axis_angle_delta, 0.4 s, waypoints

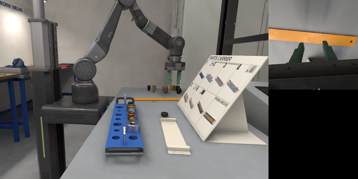R 559 106 102, 0 -2 -100, 94 34 0, 46. Base. Camera 380 -954 264, -5 98 -20, 100 6 2

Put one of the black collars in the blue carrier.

position: 6.2 15.3 -1.3; rotation: 0.06 -0.02 -1.00 11.4
base: 0.0 0.0 0.0
